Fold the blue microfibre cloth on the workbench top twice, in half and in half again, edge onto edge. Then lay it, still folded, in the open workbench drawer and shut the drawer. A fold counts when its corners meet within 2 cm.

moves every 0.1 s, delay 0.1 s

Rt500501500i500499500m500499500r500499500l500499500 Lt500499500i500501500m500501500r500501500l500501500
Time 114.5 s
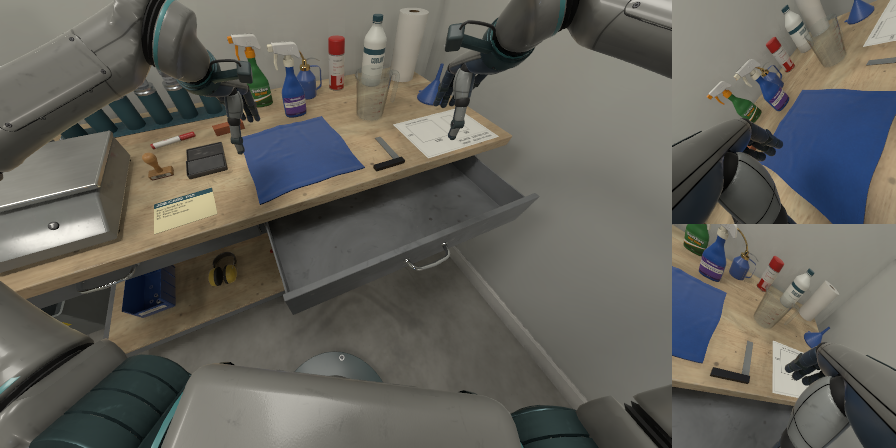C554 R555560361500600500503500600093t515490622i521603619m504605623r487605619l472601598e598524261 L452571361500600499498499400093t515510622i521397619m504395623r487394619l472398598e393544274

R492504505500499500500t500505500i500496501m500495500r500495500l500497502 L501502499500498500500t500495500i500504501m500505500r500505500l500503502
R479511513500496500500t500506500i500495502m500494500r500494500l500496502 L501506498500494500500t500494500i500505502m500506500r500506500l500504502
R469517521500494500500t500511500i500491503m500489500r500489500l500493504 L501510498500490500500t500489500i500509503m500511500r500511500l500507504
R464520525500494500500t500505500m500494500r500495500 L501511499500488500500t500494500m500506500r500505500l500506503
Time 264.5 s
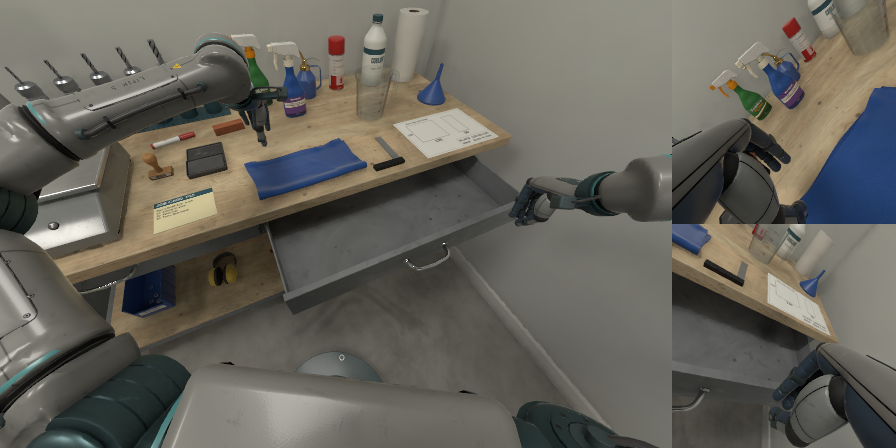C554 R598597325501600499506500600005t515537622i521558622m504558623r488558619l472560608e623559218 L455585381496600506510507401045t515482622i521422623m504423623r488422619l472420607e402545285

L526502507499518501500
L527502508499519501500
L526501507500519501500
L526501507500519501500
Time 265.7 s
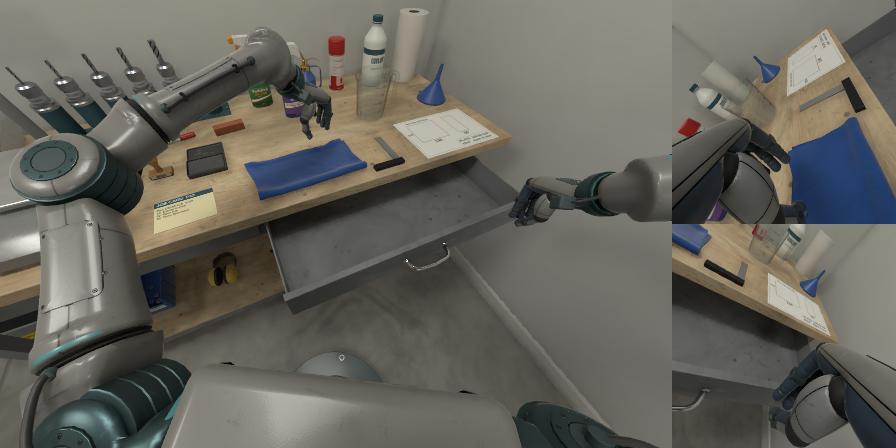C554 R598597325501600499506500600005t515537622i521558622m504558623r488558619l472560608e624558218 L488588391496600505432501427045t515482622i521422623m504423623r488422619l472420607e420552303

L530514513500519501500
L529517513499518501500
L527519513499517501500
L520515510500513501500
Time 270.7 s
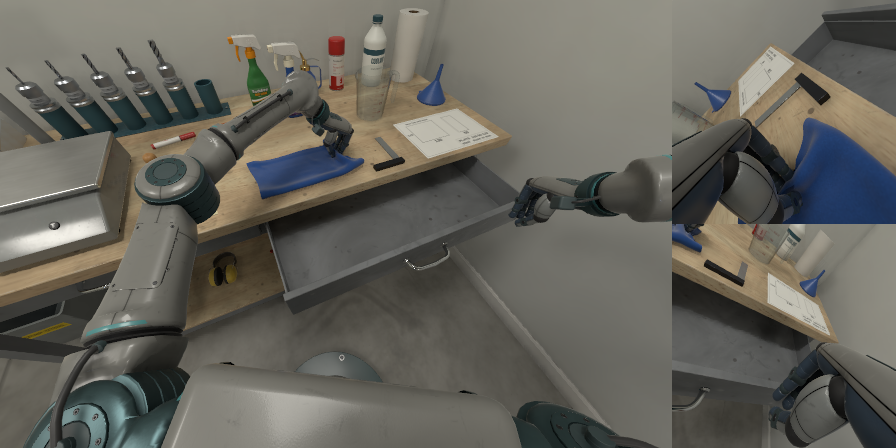C554 R598597325501600500506500600005t515537622i521558622m504558623r488558619l472560608e623558218 L501611398496600505410499455005t515472622i520451619m504452623r488453620l472451606e439566312

L479459491496500497500
L473461488497501498500
L468468485t502479493
L463479483e463495487
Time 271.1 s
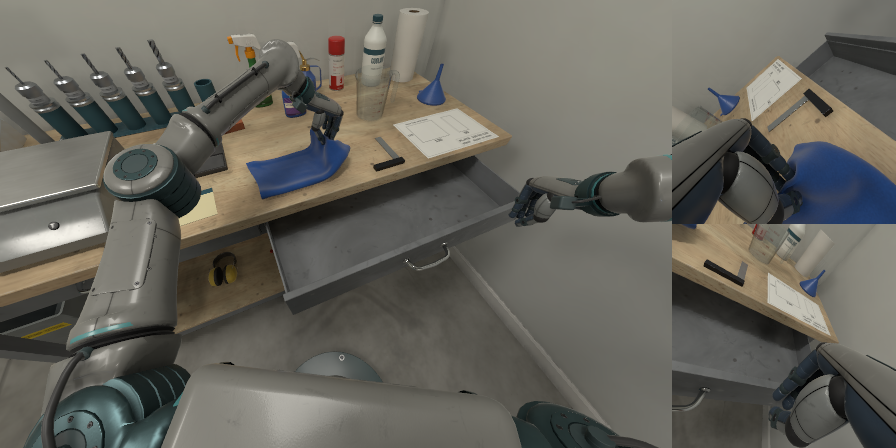C554 R598597325500600500506500600005t515537622i521558622m504558623r488558619l472560608e623558218 L493596394500600500410500456005t515471622i521451619m504452623r488453620l472451606e432560310

L459490481
L458502481
L460511482
L466518484
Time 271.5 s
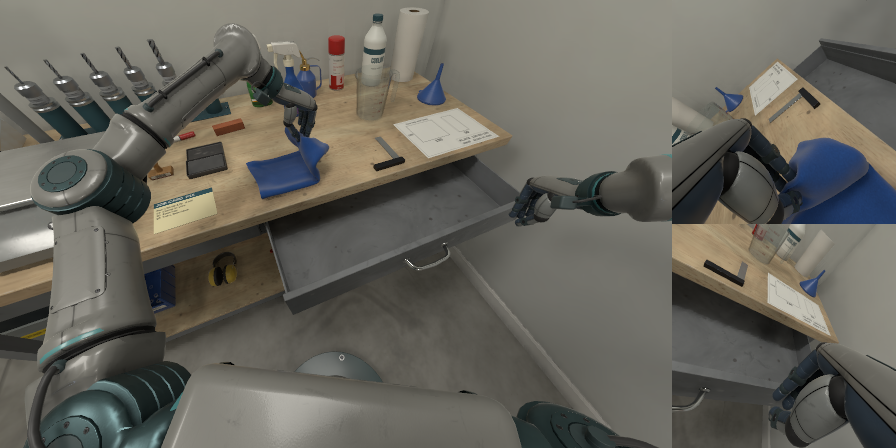C554 R598596325500600500506500600005t515537622i521558622m504558623r488558619l472560608e624558218 L474591385500600500410500456005t515471622i521451619m504451624r488453620l472451606e412559300

L473520487
L481516491
L491508495
hold
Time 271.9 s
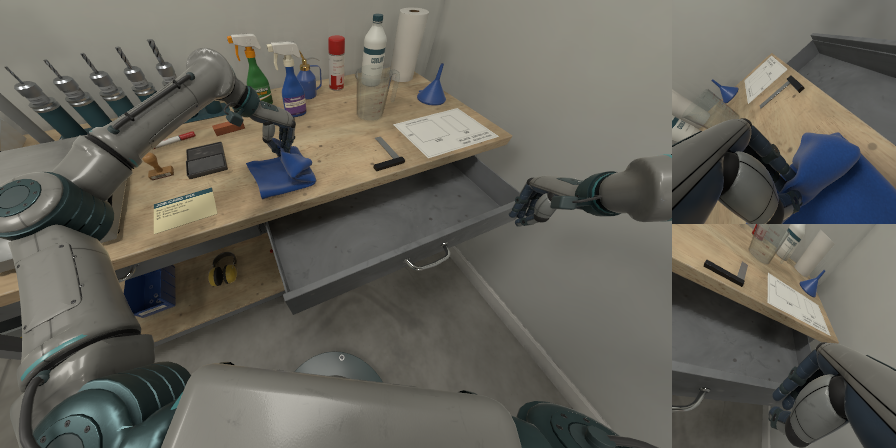C554 R598596325500600500506500600005t515537622i521558622m504558623r488558619l472560608e624558218 L465598380500600500410500456005t515471622i521451619m504451624r488453620l472451606e404562295

hold
hold
hold
hold
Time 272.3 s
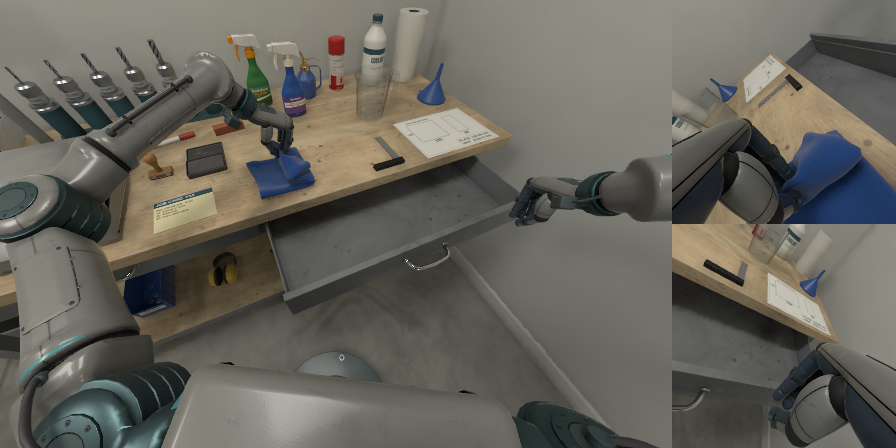C554 R598596325501600499506500600005t515537622i521558622m504558623r488558619l472560608e623558218 L464598379500600500410500456005t515471622i521451619m504451624r488453620l472451606e404562295

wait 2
L496504500
L492507499
L491510498e494509497
L492510499t502480493i499509496m500506497r500499500l501501500e495508497
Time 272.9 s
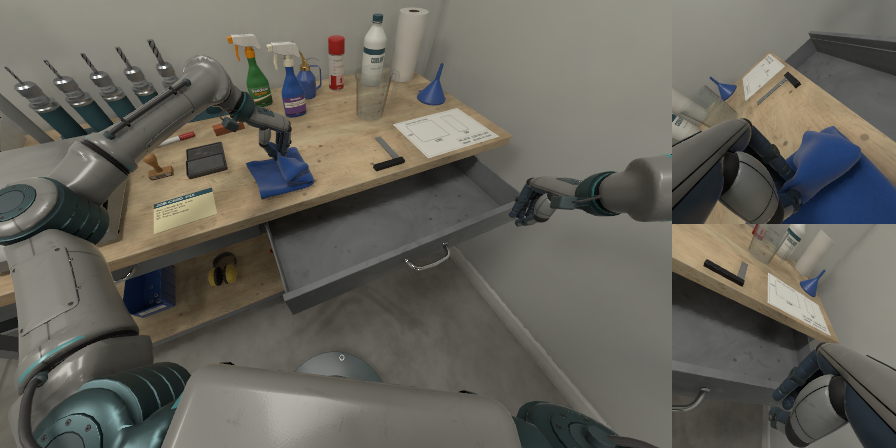C554 R598596325501600499506501600005t515537622i521558622m504558623r488558619l472560608e623558218 L462600379500600500410500456005t515471622i521451619m504451624r488453620l472451606e403563294

L495508500t502489497i500499501m500496500r499492501l499493502
L498505499t500506500i501479504m500480502r498474502l497479503
L499505499t500518500i500471504m500466500r498465500l500465500
L498506499t500522500i499468502m501472499r500474499
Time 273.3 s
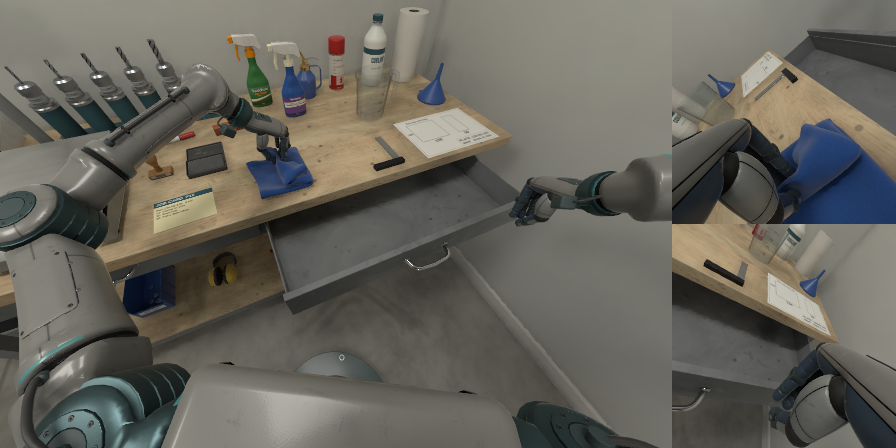C554 R598596325501600499506500600005t515537622i521558622m504558623r488558619l472560608e623558218 L460603379500600500410500456016t515471622i522440622m504440625r486438622l470438608e401565293

L497506499t500516500m501486498r502488498l502485498
L497505499t500506500i500491499m500492498r502493499l501493498
L496504498m500496499
L494502497l501497499
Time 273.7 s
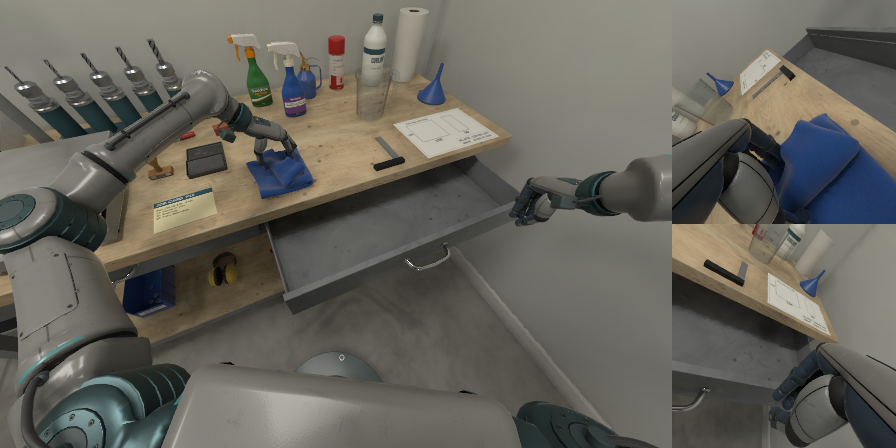C554 R598596325501600499506500600005t515537622i521558622m504558623r488558619l472560608e623558218 L459605378500600500410500456059t515490622i521415623m504417623r488417620l472415606e401566293

L491501495
L488500494
L485500493
L482500492
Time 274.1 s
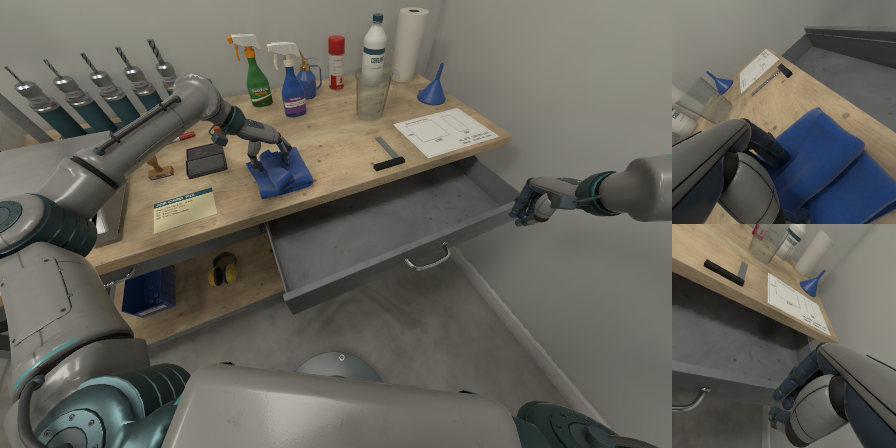C554 R598596325500600499506500600005t515537622i521558622m504558623r488558619l472560608e623558218 L455606376500600500410500456060t515490622i521415623m504415623r488414620l472413605e398566290

L480499491
L480497491
L480492491
L482486491500499500500
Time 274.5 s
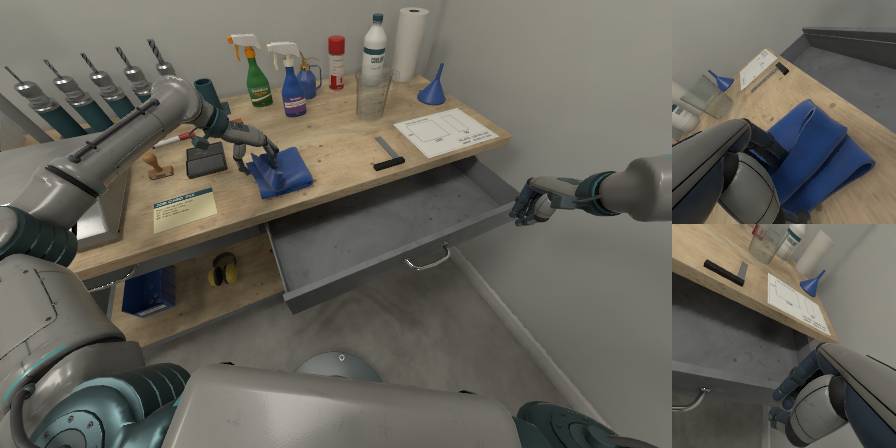C554 R598596325500600499506500600005t515537622i521558622m504558623r488558619l472560608e624558218 L446605372500600500410500456060t515490622i521415623m504415623r488414620l472413605e394567285

L487476495500492500500
L492471499499486500500t500501500m500499500
L497477502499483500500
L499489503500482500500i500499500r500499500l500499500e497498496
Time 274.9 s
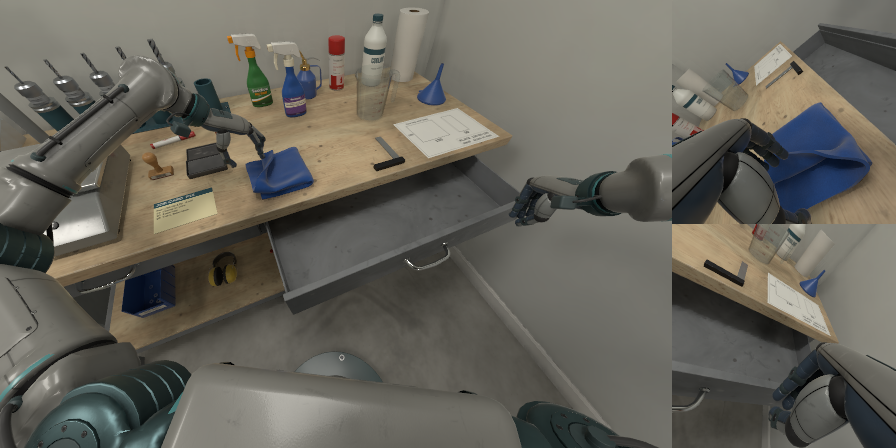C554 R598596325501600500506500600005t515537622i521558622m504558623r488558619l472560608e624558218 L441595370501600499417500444060t515490622i521415623m504415623r488414620l472413605e391564281

L500494504500482500500m500499500e497500496
L500495504500482500500t500501500i500498500m500499500l500498500e498499497
L501495503500483501500r500499500
L502496503500483501500t500502500m500498500r500498500
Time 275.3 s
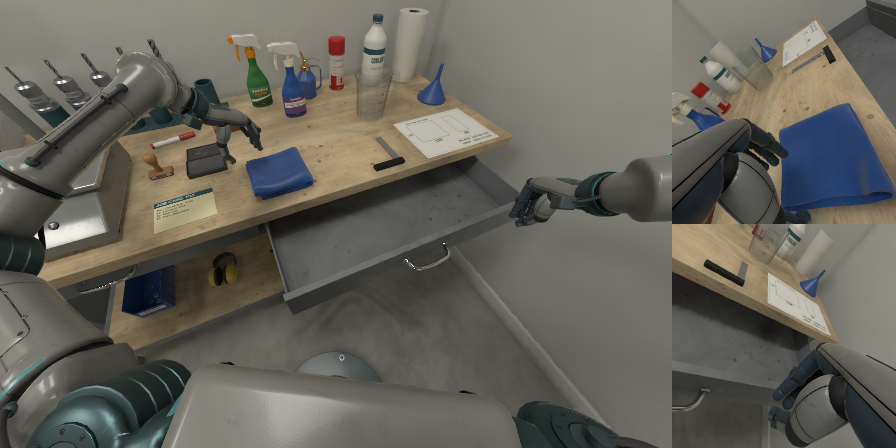C554 R598596325501600499506501600005t515537622i521558622m504558623r488558619l472560608e624558218 L441592372500600499435500424062t515491622i521413623m504414623r488413620l472412605e390563279

L502496504500482500500m500499500
L501495505501482500500i500499500m500498500l500499500
L501496505500482500500m500499500
L501496505500482500500t500501500r500499500l500499500
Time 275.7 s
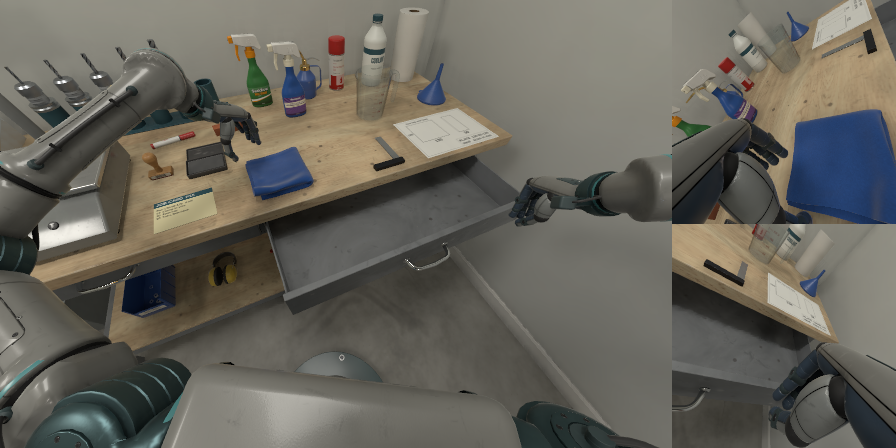C554 R598596325501600499506501600005t515537622i521558622m504558623r488558619l472560608e623558218 L442590374500600500458500409065t515493622i521412623m504412623r488412620l472411604e389561278

L502496505500483500500m500499500
L502495505500483500500t500501500i500499500r500499500l500499500
L502496505500482500500t500501500m500499500r500499500
L502496505500482500500t500502500i500499500m500498500r500498500l500498499
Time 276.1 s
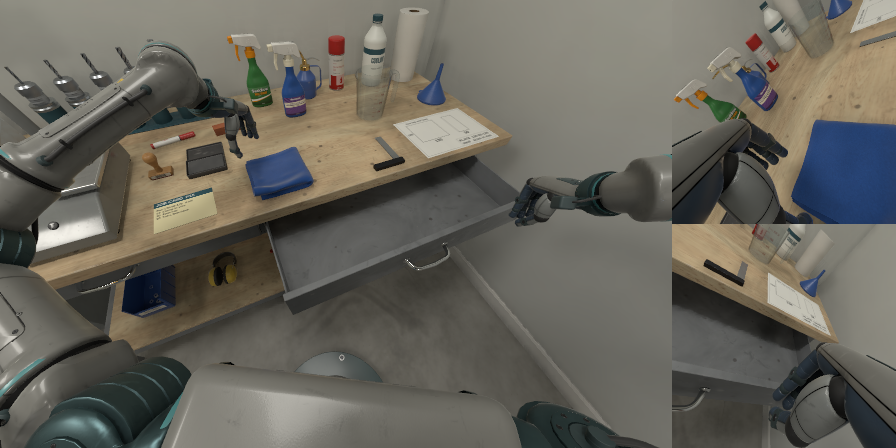C554 R598596325501600499506500600005t515537622i521558622m504558623r488558619l472560608e623558218 L442588376501600499483499401067t515494622i521411623m504411623r488411620l472411604e391558279

L501496505500483501500t500501500m500499500r500499500e507494507
L501496505500484501500e508494508
L501498503500489500500e505496505
hold
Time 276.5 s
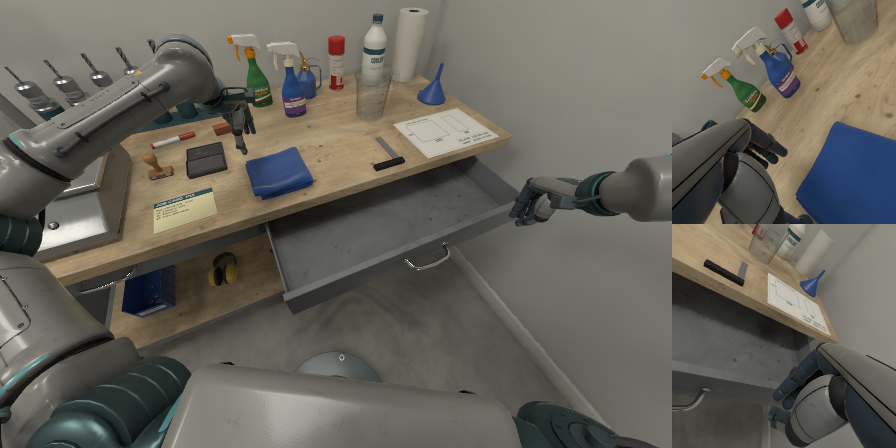C554 R598596325501600499506501600005t515537622i521558622m504558623r488558619l472560608e623558218 L443587378500600499507499400069t515495622i521410623m504410623r488410620l472409604e394555282

hold
hold
L507509500500497500500
L519524500500490500500
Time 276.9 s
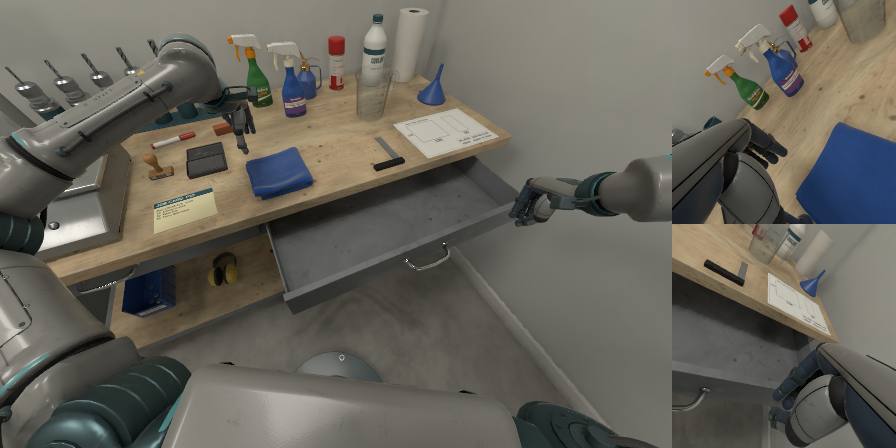C554 R598597325501600499506500600005t515537622i521558622m504558623r488558619l472560608e624558218 L443587378500600500510500400069t515495622i521410623m504410623r488410620l472409604e395555283

L528535500500485500500
L529536500500485500500
L525533499500486500500
L522529499500487500500
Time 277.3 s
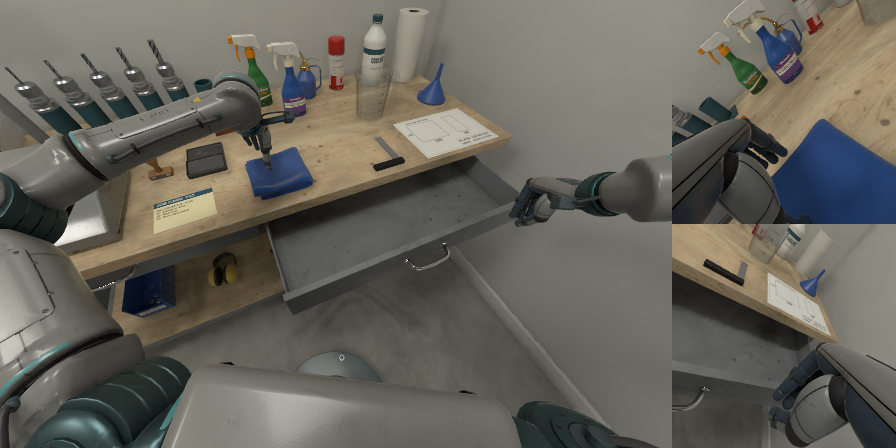C554 R598597325501600499507501600005t515537622i521558622m504558623r488558619l472560608e623558218 L454601378500600500530499404069t515495622i521410623m504410623r488410620l472409604e400554288

L518524500500490500500
L514520500500492500500
L509514500500495500500
L505509499
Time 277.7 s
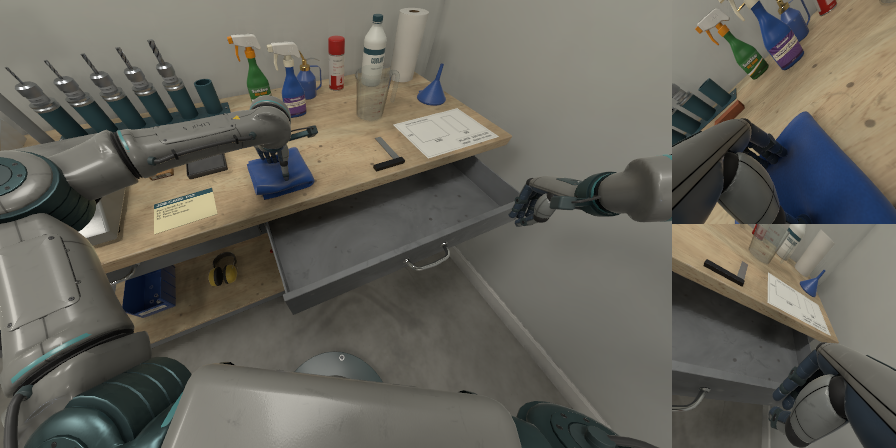C554 R598597325501600499506500600005t515537622i521558622m504558623r488558619l472560608e623558218 L461610378500600500543500410069t513494622i521410623m504410623r488409620l472409604e407553295

L502506499t503495500i500505500m500505500r500504500l500504501
L502505500i500505500
L502504500i500506500
Li500508500m500505500r500504500l500499500
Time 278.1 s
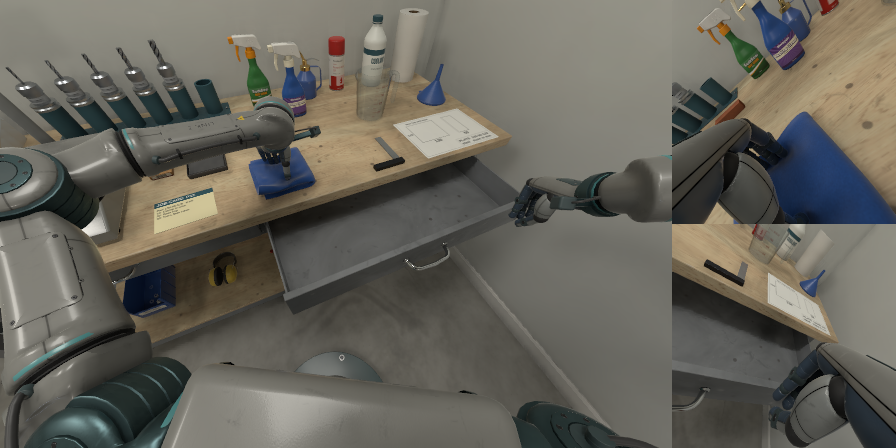C554 R598597325501600500507500600005t515537622i521558622m504558623r488558619l472560608e623558218 L462610378500600501544500410064t512492622i521413623m504413622r488412620l472412604e408552296

Li500509500m500505500r500504500
L500504500t502503500i500509500m500505500r500504500
Li500507500m500505500r500504500l500503501
Li500507500m500505500r500505500l500504501
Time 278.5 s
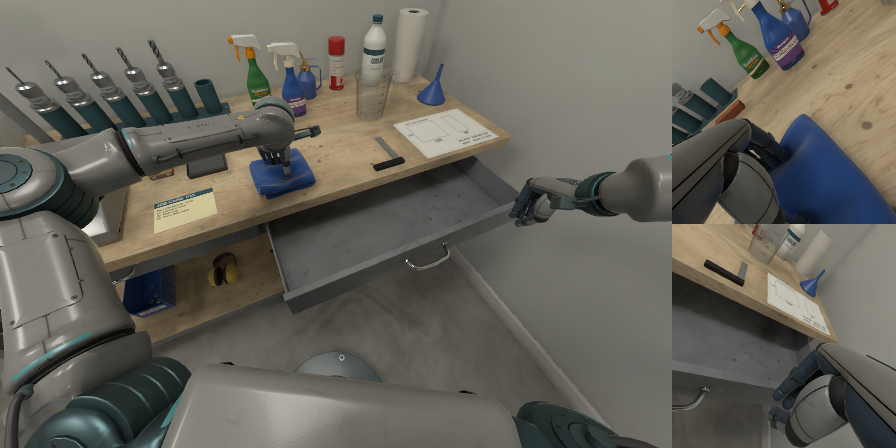C554 R598596325501600500506500600005t515537622i521558622m504558623r488558619l472560608e623558218 L462610379500600500544500410058t513491622i521419623m504417622r488415620l472411604e408552296

L501503499l500504501
Lm500504500r500505500l500503501
Li500505500m500504500r500505500l500501500
Lt501502500i500505500m500504500r500505500
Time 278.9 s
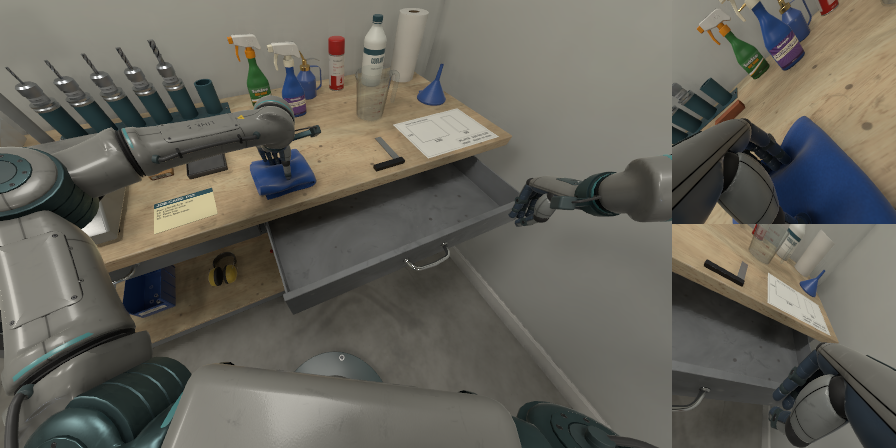C554 R598596325501600500506500600005t515537622i521558622m504558623r488558619l472560608e623558218 L462610378500600500544500410055t514493621i521423623m504422622r488420620l472416606e408552295

Lm500504500r500505500l500502501
Li500504500m500504500r500505500l500499500
Li500504500r500505500
Lt501502501m500504501r500506500l500503501
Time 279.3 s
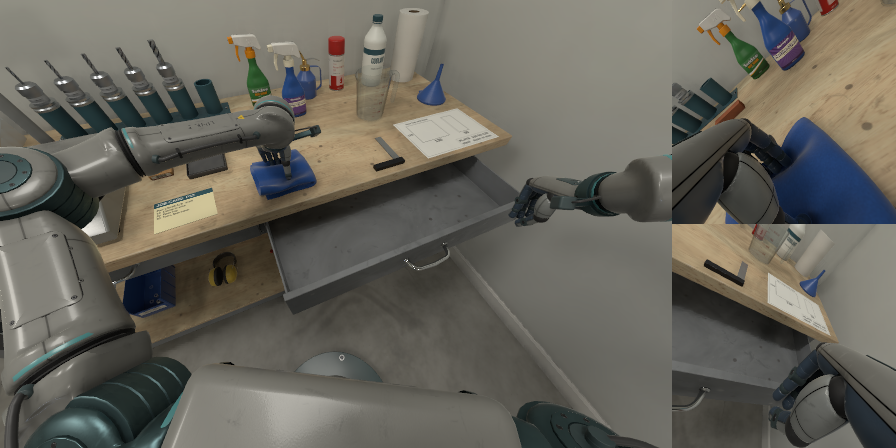C554 R598597325501600500506500600005t515537622i521558622m504558623r488558619l472560608e623558218 L462610378500600500544500410052t514494621i521427623m504426622r488426620l472416606e408552295

Li500504500r500506500
Li500505500m500504500r500506500l500505501
L500504499m500505500r500506500l501505501
Li500505500m500505500r500506500l501504501
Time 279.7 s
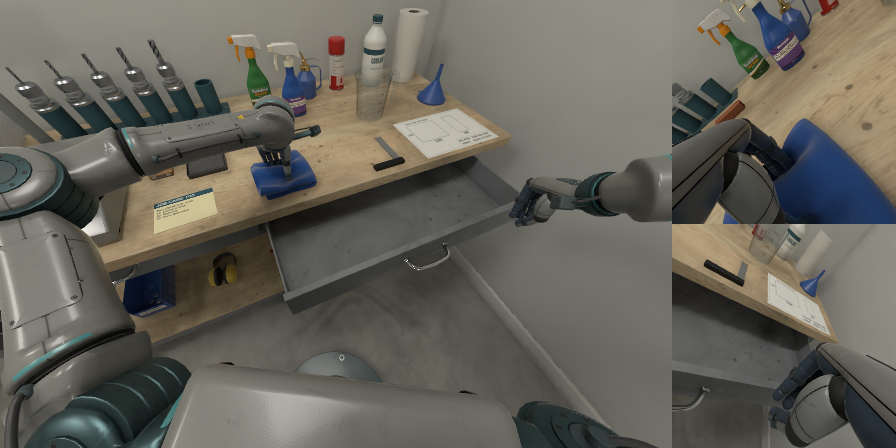C554 R598597325501600500506500600005t515537622i521558622m504558623r488558619l472560608e623558218 L462610379500600500544500410050t514495622i521430623m504430623r488432620l472420607e408552295

Li500506500m500505500r500506500
L500503499i500506500m500505500r500507499l500505501
L500503499499500500500i500507499m500505500r500507499l500505500
Li500506499m500505500r500506499l500505500
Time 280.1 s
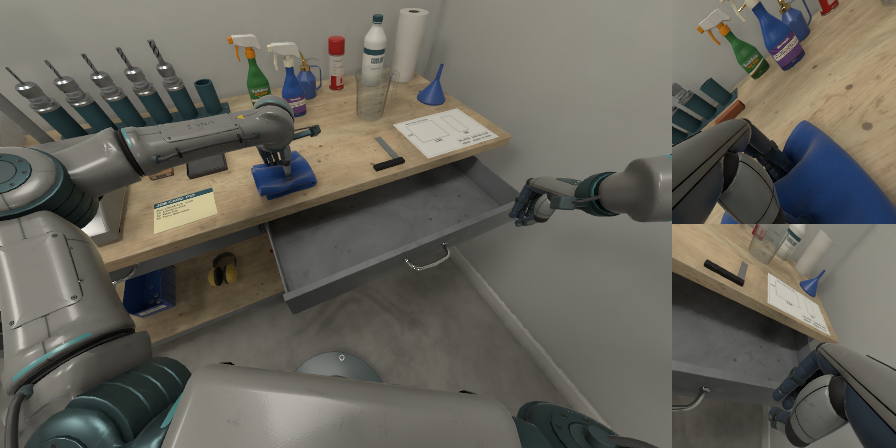C554 R598597325501600500506500600005t515537622i521558622m504558623r488558619l472560608e623558218 L462609378500600500544500410044t515495622i521436623m504436623r488439620l473425608e408552295

L501504499i500505499m500505500r500505500l500504500
Lm500505500r500505500l500506500
L500503499i500504499m500505500r500505500l500506500
Li500501500m500505500r500505500l500505500
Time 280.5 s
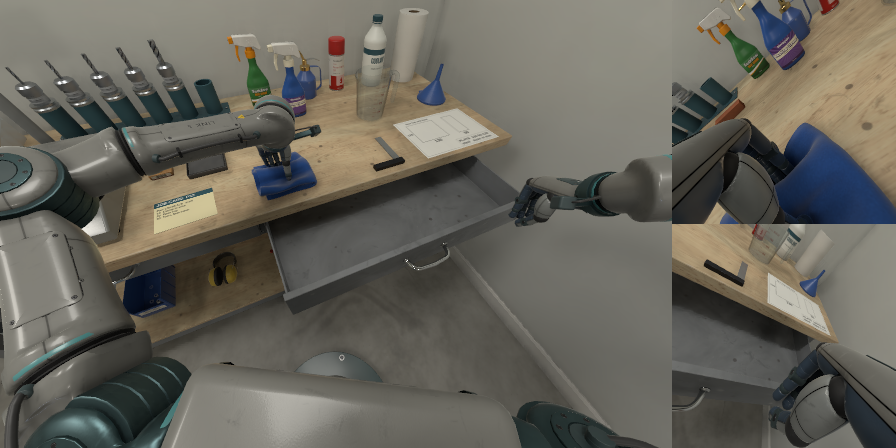C554 R598596325501600500506500600005t515537622i521558622m504558623r488558619l472560608e623558218 L462610378500600500544500410039t514495622i521441622m504441623r488445620l472432608e408552296

Lm500505500r500505500l500504500
Lm500505500r500505500l500504500
Li500503499m500505500r500504500l500504500
Li500504499m500506500l500504500
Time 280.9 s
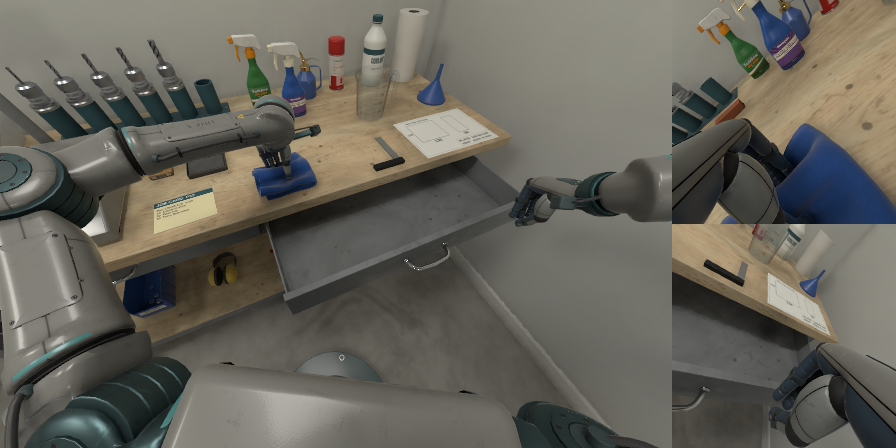C554 R598596325501600500506500600005t515537622i521558622m504558623r488558619l472560608e623558218 L462610378500600500544500410036t515495622i521442622m504446623r488450620l472438608e408552295

Lm500506500l500504500
Li500498501l500504500
L500504499i500503499l500505499
Ll500505499
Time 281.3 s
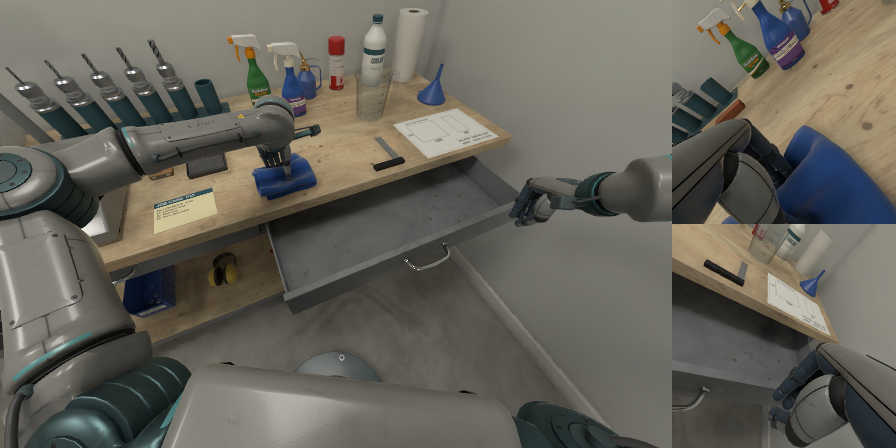C554 R598597325501600500506500600005t515537622i521558622m504558623r488558619l472560608e623558218 L462609378500600500544500410032t515495622i521445621m503451624r488452620l472442608e408552295

hold
L500503499l500501500
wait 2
Li500497501l500504499
Lt501492499i500499500m501503498
Lt501485499i500503499m501505497
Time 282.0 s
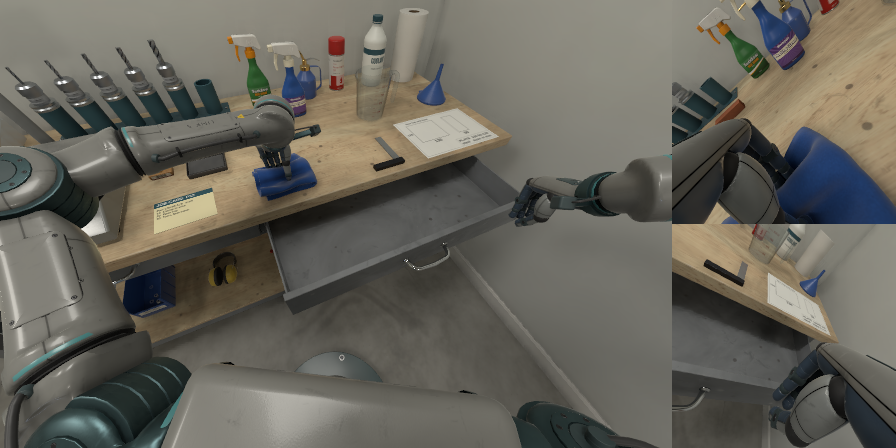C554 R598596325501600500506500600005t515537622i521558622m504558623r488558619l472560608e623558218 L462609378500600500544500410031t515496622i521447620m504452624r488452620l472448607e408552295

Lt501479498i500507498m501506497
hold
Lt501483498i499508497
Lt502483496i499510496
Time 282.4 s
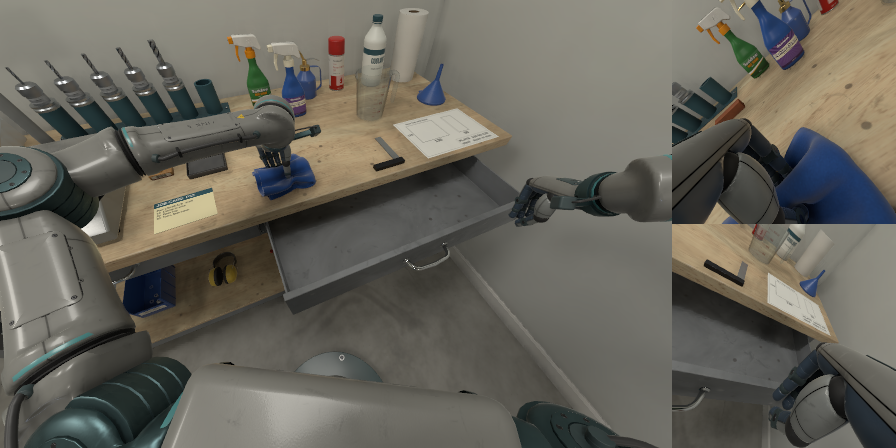C554 R598596325501600500506500600005t515537622i521558622m504558623r488558619l472560608e623558218 L462610378500600500544500410018t515485622i521450620m504453623r488452620l472450606e408552295

Lt502481496i499510496
Lt502481495
Lt502481495
L500496499
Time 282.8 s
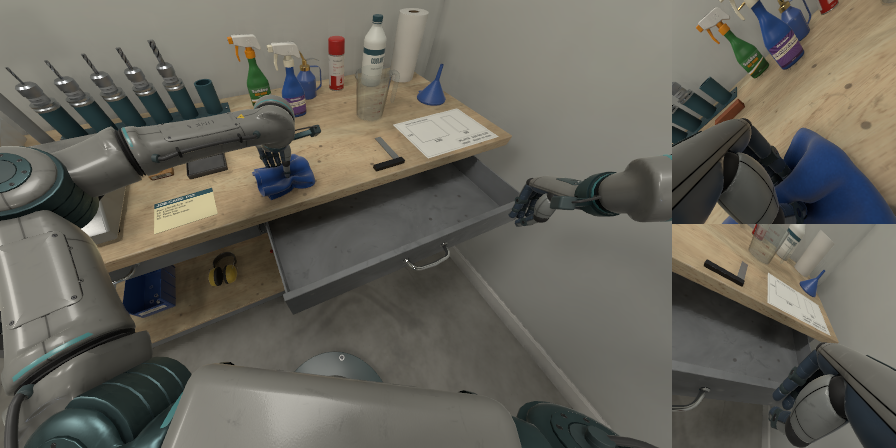C554 R598596325501600500506500600005t515537622i521558622m504558623r488558619l472560608e623558218 L462610378500600500544500410015t514482622i520453619m504453623r488452620l472450606e408552296

L501485497
L502474495t503481496
L503467494
L503468494e500490495
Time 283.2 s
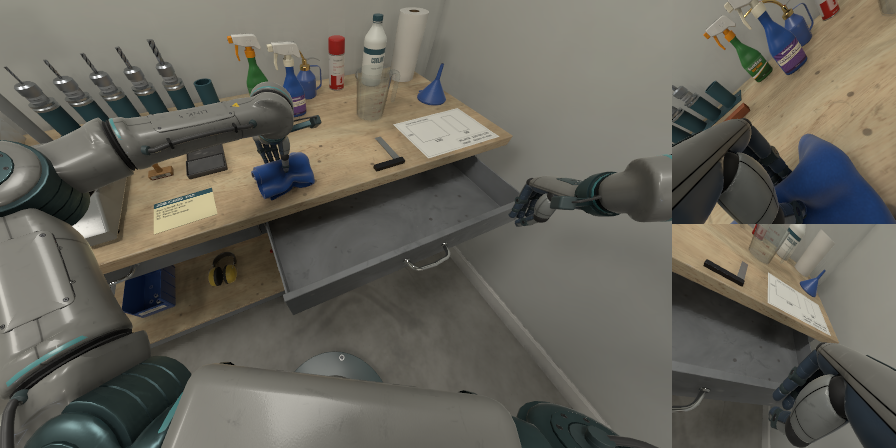C554 R598597325501600499506501600005t515537622i521558622m504558623r488558619l472560608e624558218 L462602376500600500544500410015t514482622i520453619m504452624r488452620l472450606e408549294

L502471495e501492496
L501481497e501494497
L501491499
L500498500
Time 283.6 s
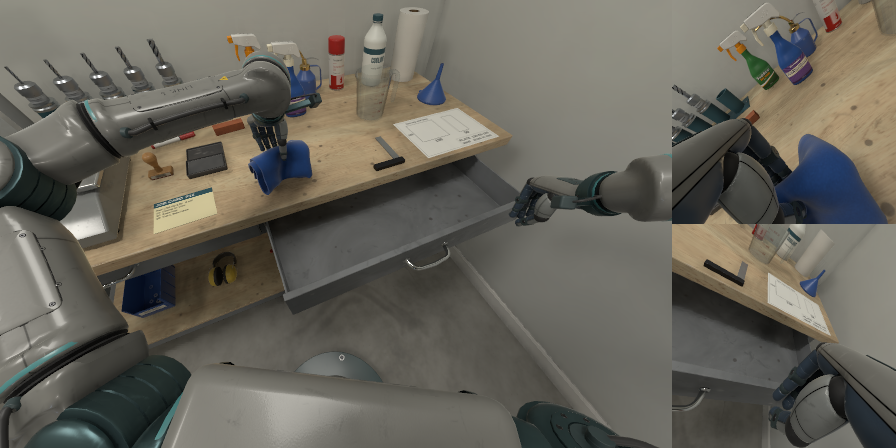C554 R598596325501600499506500600005t515537622i521558622m504558623r488558619l472560608e623558218 L463591375500600500544500410015t514482622i520453619m504452624r488452620l472450606e409545292

hold
hold
hold
hold
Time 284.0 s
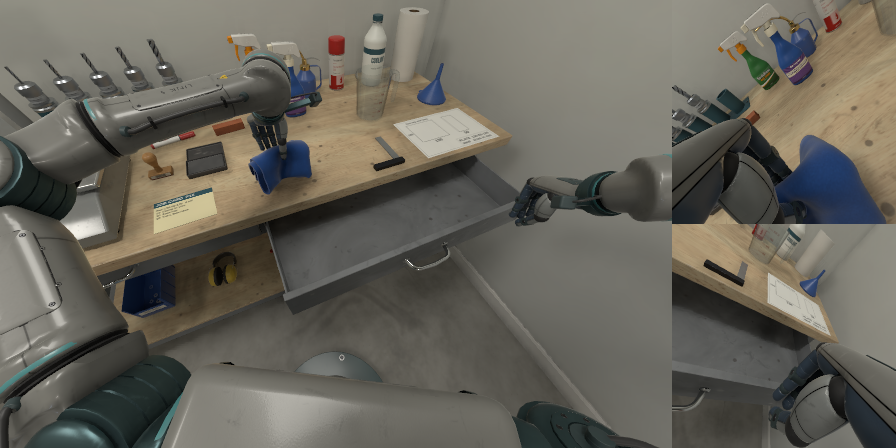C554 R598596325501600499506500600005t515537622i521558622m504558623r488558619l472560608e623558218 L463591375500600500544500410015t514482622i520453619m504452623r488452620l472450606e409545292

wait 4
L510500486
L522499473
L529498465500501500500e504489497
L532498461e507488498
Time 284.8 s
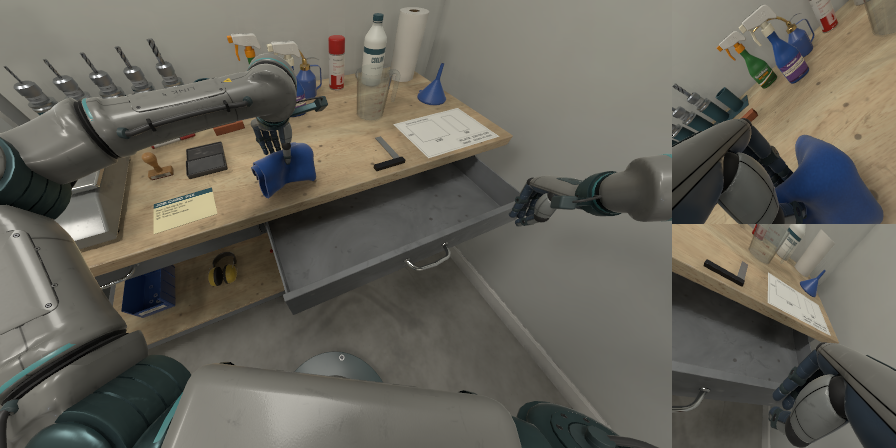C554 R598596325501600499506501600005t515537622i521558622m504558623r488558619l472560608e624558218 L468591369500600500544500410015t514482622i520453619m504452624r488452620l472450606e409543291

L532498460500501500500e510485498
L532499461e513483498
L532499461e517482498
L532499461499501501500e519482498
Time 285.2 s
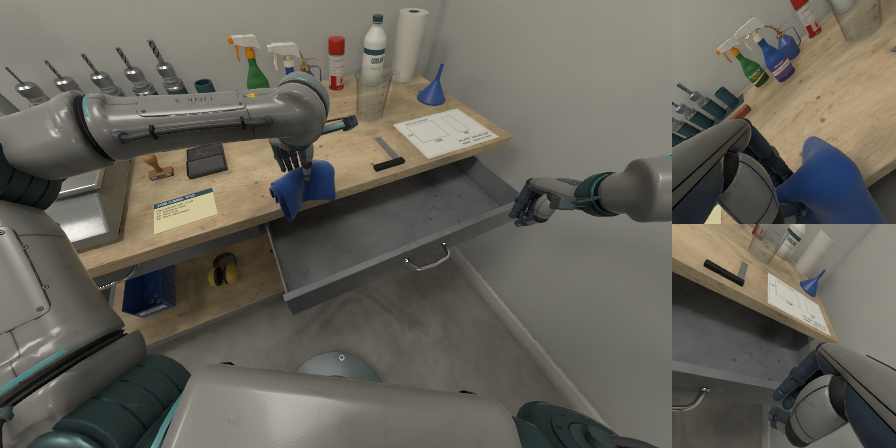C554 R598597325501600499506501600005t515537622i521558622m504558623r488558619l472560608e624558218 L482591353501600500543500410015t514482622i520453619m504452623r488452620l472450606e413537290

L531503462e521483499
L529510465500501500500
L520525475
L512540486e514506512
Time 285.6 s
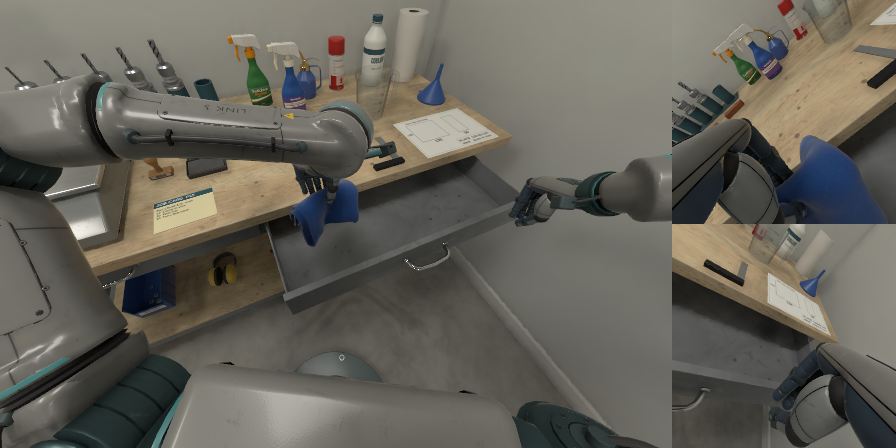C554 R598596325501600499506501600005t515537622i521558622m504558623r488558619l472560608e623558218 L495592337500600500542500409015t514482622i520453619m504452623r488452620l472450606e422529290

L505549495e510515517
L501551499e509518518
L500550500e508519517
L500549500e510521517
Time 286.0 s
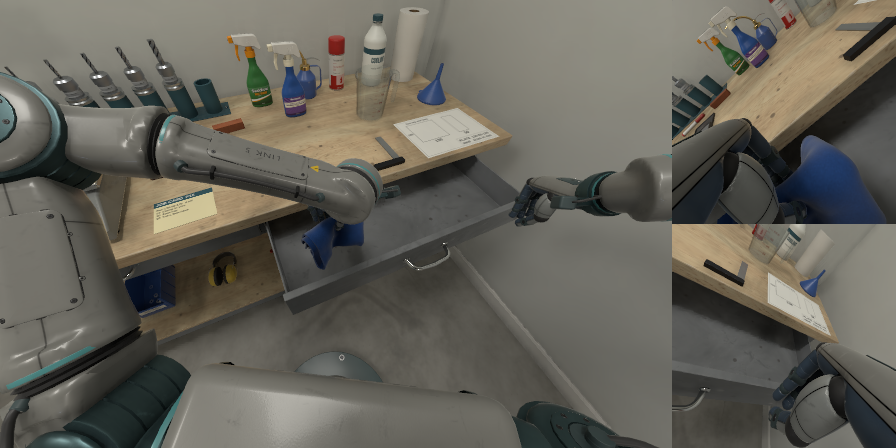C554 R598596325501600499506501600005t515537622i521558622m504558623r488558619l472560608e623558218 L498612333500600500541500409015t514482622i520453619m504452623r488452620l472450606e427534296

L500549499e511522517
L500547500e511522516
L500542500e510521513
L500535500e509518510
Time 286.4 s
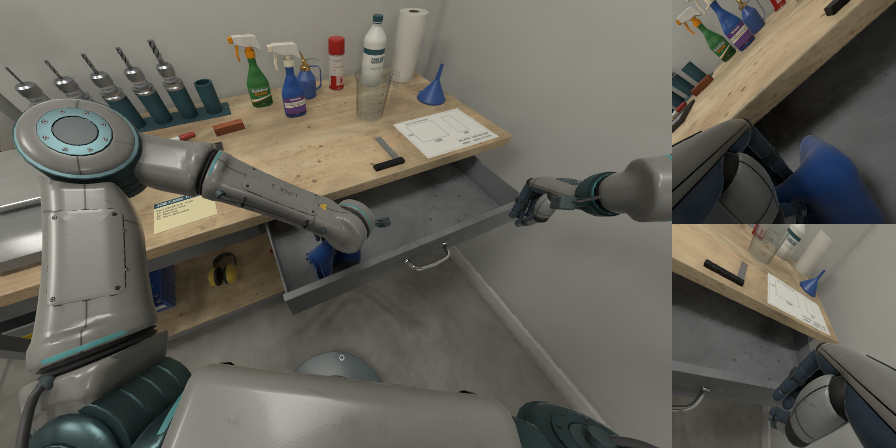C554 R598597325501600499506501600005t515537622i521558622m504558623r488558619l472560608e623558218 L498633333500600500541500409015t514482622i520453619m504452623r488452620l472450606e432543304

L500527500e507515508
L500519500
L499511500
hold
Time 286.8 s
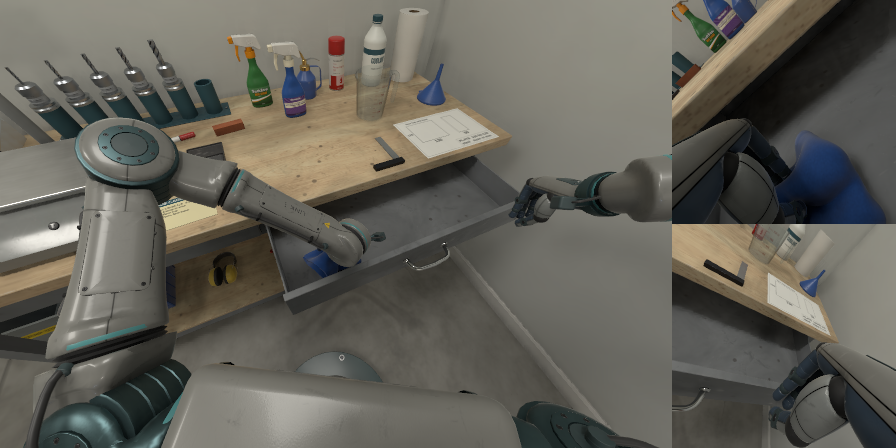C554 R598597325501600499506501600005t515537622i521558622m504558623r488558619l472560608e623558218 L498645333500600500541500409014t514482622i520453619m504452623r488452620l472450606e436550307

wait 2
L500502500
L500504500
L500505499
hold
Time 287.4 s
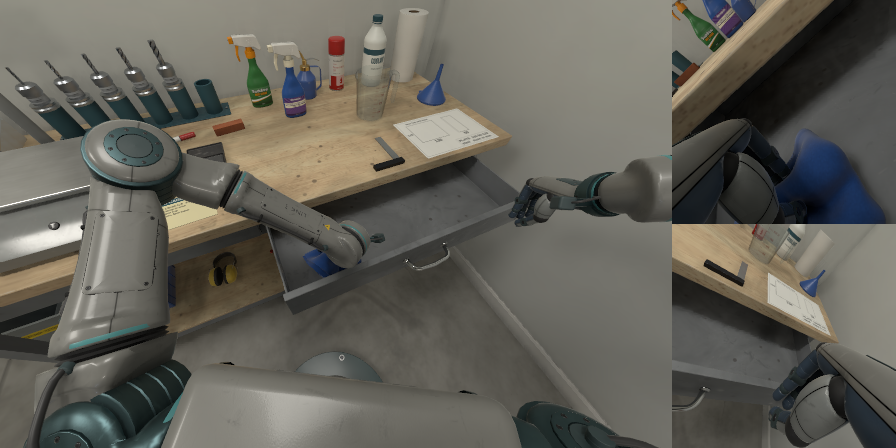C554 R598597325501600500506500600005t515537622i521558622m504558623r488558619l472560608e623558218 L498646333500600500541500409014t514482622i520453619m504452623r488452620l472450606e436551308

L499504500t502482496i500505498m500503498r500498500l500499500
L499504500t502487498i501493502m499491501r499490501l498491502
Lt501493499i501480504m500480500r499477502l499481502
L500504500t501496500i501477503m500479500r500478500l501482502
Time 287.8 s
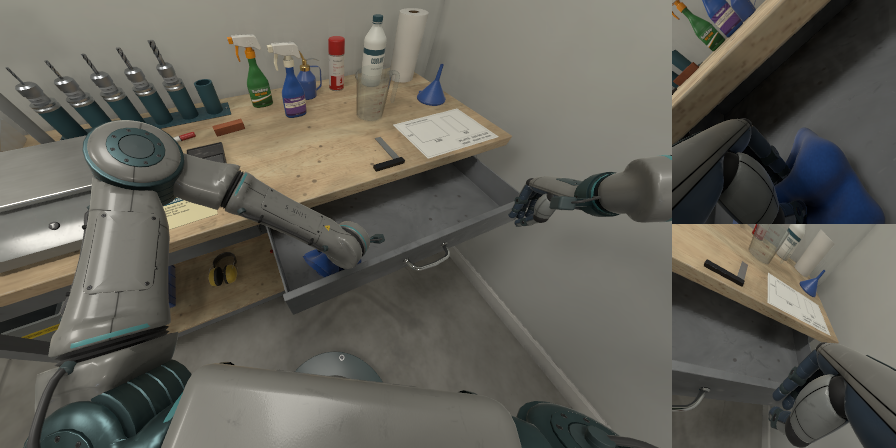C554 R598597325501600500506500600005t515537622i521558622m504558623r488558619l472560608e623558218 L498647333500600500541500409016t514482622i520451619m504451623r488450620l471448606e436551308

Li501480502m501483499r501483499l501486500
L499503500t500498500i501485499m501486498r501489497l501491500
Li501490499m501489498r501492498l501494499
Lt501498500i500493499m500492499r500496499
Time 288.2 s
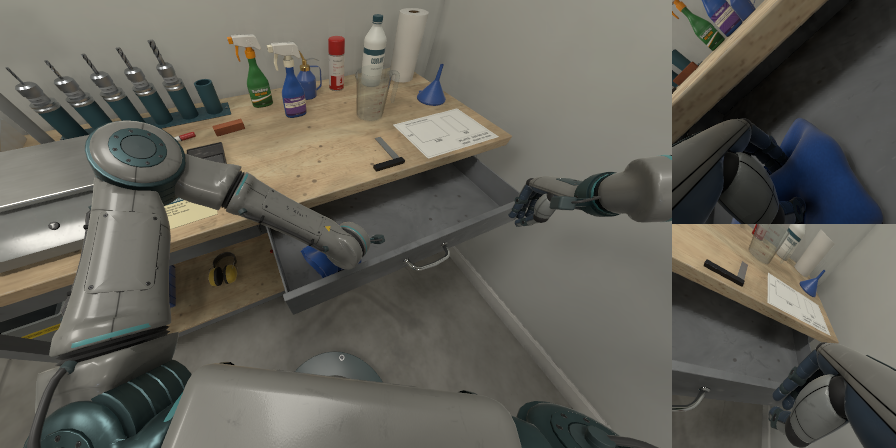C554 R598597325501600500506500600005t515537622i521558622m504558623r488558619l472560608e623558218 L499647333500600500541500409036t515479622i521427623m504429622r488427619l472429608e436551308

Lt501511500i500485499m500484499r500490501l501491498
Lt501520500i500479499m500477499r499487501l500487497
Lt501522499i500481499m500478499
Lt501518499i500487498m500485499r500493500l500492498
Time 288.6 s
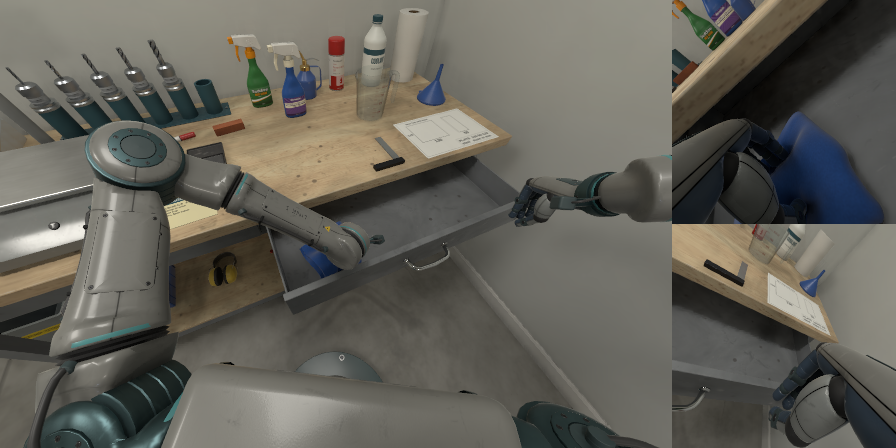C554 R598597325501600500506500600005t515537622i521558622m504558623r488558619l472560608e623558218 L498647333500600500541500409057t515484621i521411622m505412621r488416619l473419607e436551308

Lt501513499r500496500l500495498
Lt499499501i500498499m500504502l500496498
Lt499487501i500506501m500511502
L500502500t500478500i499511502m500513502r500499500
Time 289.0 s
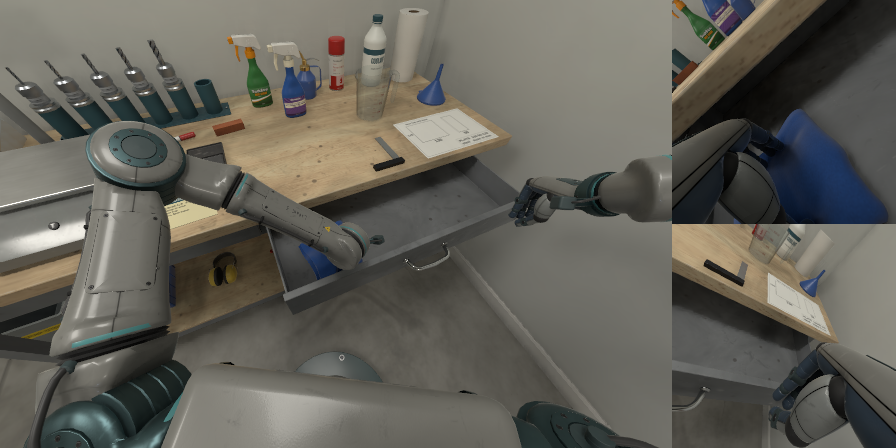C554 R598597325501600500506500600005t515537622i521558622m504558623r488558619l472560608e623558218 L498648333500600500541500409085t516499621i521399620m505399620r488409619l472410604e436551308

L500502500499500500500
Lt500485498i500510502m500511500r500505500l500504501
Lt500496499i500505501r500506500l500505502
L500502500t500502500i500502501
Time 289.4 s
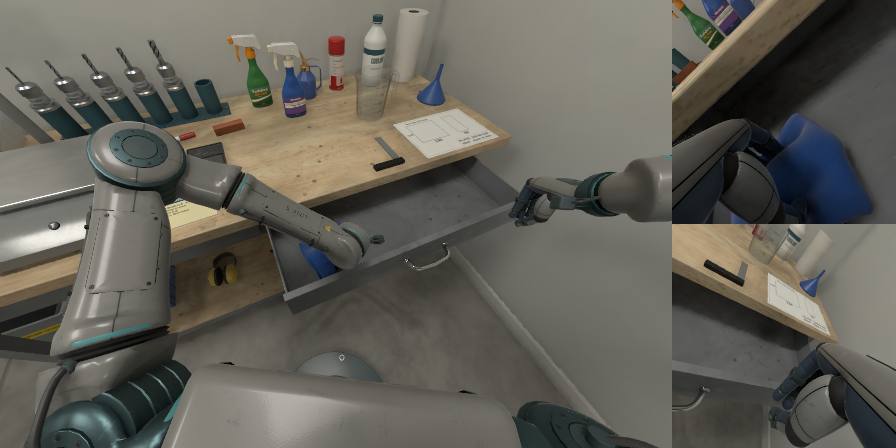C554 R598597325501600500506500600005t515537622i521558622m504558623r488558619l472560608e623558218 L498648333500600500541500409055t516479621i521409622m505410622r488410619l472410604e436551308

Lt500506501i500499500m499502500r500501500l500501500
L500501499t500515502i500494499m499494501r500494501l500494498
L500500499t499524502i501488497m500486501r500485500l500489495
Lt499525501i501487497m500484501r500487500
